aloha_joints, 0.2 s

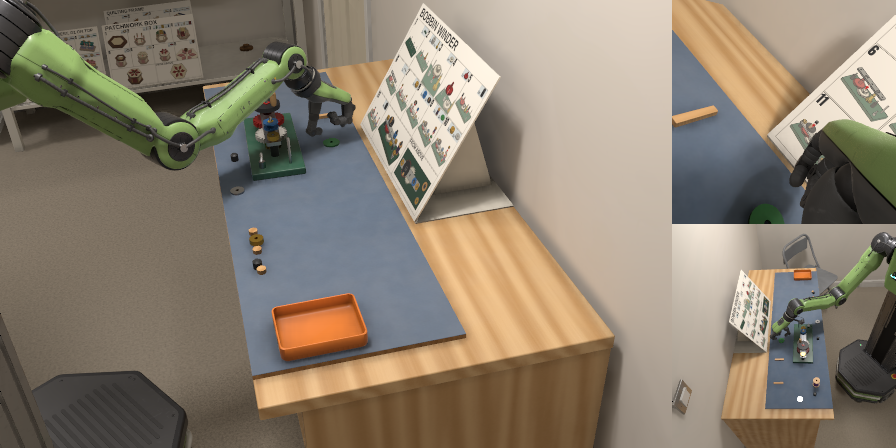R joints 36 7 73 -73 9, 674 -230 37, 0 0 -100, 98 -20 0, 28, tips 16 17 107, 16 77 108, 6 44 74, -10 40 66. Torso joints 700. Base. Camera -336 -1314 780, 57 61 -55, 70 -71 -6
[0.624, 0.121, 1.278, -1.267, 0.161, 0.30, 0.016, 0.017, 0.107, 0.016, 0.077, 0.108, 0.006, 0.044, 0.074, -0.010, 0.040, 0.066, 0.700, 0.000, 0.000, 0.000]

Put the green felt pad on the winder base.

[0.619, 0.122, 1.273, -1.257, 0.162, 0.30, 0.016, 0.017, 0.107, 0.016, 0.077, 0.108, 0.006, 0.044, 0.075, -0.010, 0.040, 0.066, 0.700, 0.000, 0.000, 0.000]
